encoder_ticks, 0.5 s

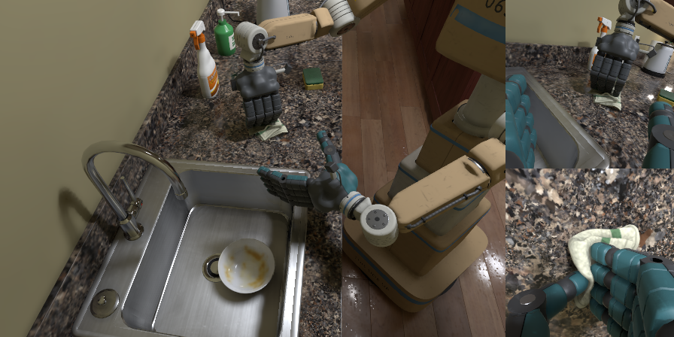R joints 22 37 80 -137 100 109, 520 -440 914, 3 10 -99, 31 94 11, 1, tips 0 -16 178, 43 11 183, 14 11 183, -14 11 183, -43 11 183. L joints 48 -4 25 92 -74 -6, 593 -168 990, 0 -99 -11, -97 -2 23, 156, tips 0 97 180, 43 -93 183, 14 -93 183, -14 -93 183, -43 -93 183. Torso joints 640. Camera 974 258 1650, -32 -56 -77, -81 58 -8
2295,2474,2955,485,3188,3294,1,0,-16,178,43,11,183,14,11,183,-14,11,183,-43,11,183,2594,1998,2334,3090,1205,1979,156,0,97,180,43,-93,183,14,-93,183,-14,-93,183,-43,-93,183,640

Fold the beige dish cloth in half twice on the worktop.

2284,2528,2968,615,3164,3305,0,0,-1,171,43,5,180,14,5,180,-14,5,180,-43,5,180,2593,1999,2335,3090,1205,1979,156,0,97,180,43,-93,183,14,-93,183,-14,-93,183,-43,-93,183,640
